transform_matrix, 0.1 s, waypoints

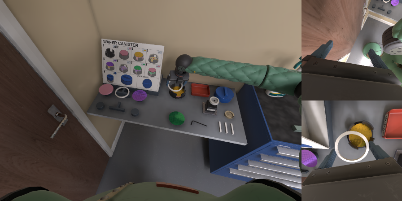R 758 -186 967, 24 4 -97, 1 -100 -4, 100. L -8 453 1543, 47 19 -86, 0 -98 -22, 110. Base. Head -2 52. Camera 135 -5 1593, 62 -2 -79, -3 -100 0
right matrix: 0.972 0.009 0.236 0.758 0.000 -0.999 0.038 -0.186 0.237 -0.037 -0.971 0.967; gripper: 0.100
left matrix: 0.885 -0.003 0.466 -0.008 -0.104 -0.976 0.190 0.453 0.454 -0.217 -0.864 1.543; gripper: 0.110
base: 0.000 0.000 0.000
head: -0.030 0.900

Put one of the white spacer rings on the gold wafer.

right matrix: 0.988 -0.008 0.152 0.783 -0.010 -1.000 0.013 -0.221 0.152 -0.014 -0.988 0.945; gripper: 0.096
left matrix: 0.885 -0.003 0.466 -0.009 -0.104 -0.976 0.191 0.453 0.454 -0.218 -0.864 1.543
head: -0.021 0.897
